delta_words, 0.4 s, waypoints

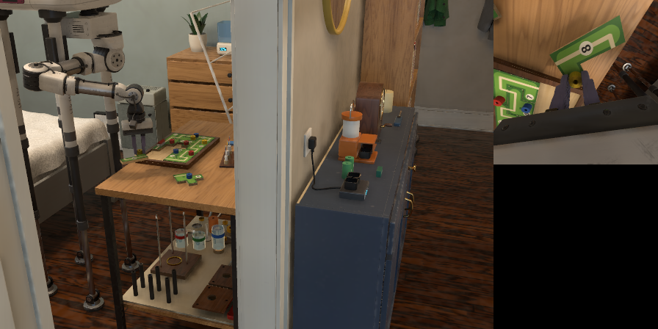R -424 760 1993, 0 100 0, -96 0 -27, 20. Base. Camera 820, -1 38 92, 100 1 0

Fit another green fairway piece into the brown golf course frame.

R right 42 away 52 cw 25 close 19
